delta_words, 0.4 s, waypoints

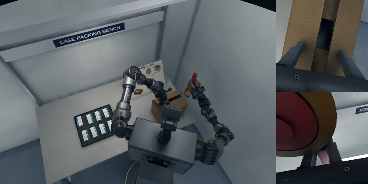R 477 1260 952, -45 -37 81, -89 9 -45, 22. L 272 1408 836, 38 90 19, 45 0 -89, 78. Base. Camera 1649, 1 83 55, 100 -2 0

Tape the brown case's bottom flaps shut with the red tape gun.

R left 11 down 50 near 5 tipaway 0 close 22 L left 1 down 35 near 1 open 1
